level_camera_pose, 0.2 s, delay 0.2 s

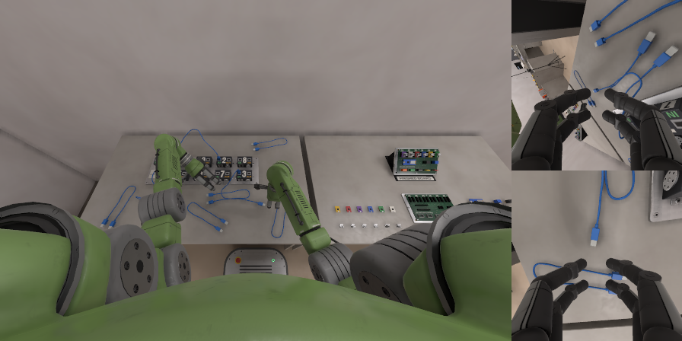R 82 772 280, -1 100 -1, 10 2 99, 27, tips 19 -22 146, 18 22 146, -18 21 146, -18 -21 147. L -184 703 326, 66 65 -38, -35 71 61, 19, tips 18 18 145, 18 -16 144, -18 -16 145, -18 17 145. Base. Head 0 60. Camera 848, 0 87 49, 100 0 0
R521693320499600499510502599027t500500500i500500500m500500500r500500500 L454676332566565462465571561019t500500500i500500500m500500500r500500500 B500500500 E500500

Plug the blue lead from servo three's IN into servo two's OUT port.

R511699318500600500530500595027 L454676332565566462465571561027t500503502i500495502m500494502r500505502 E499500
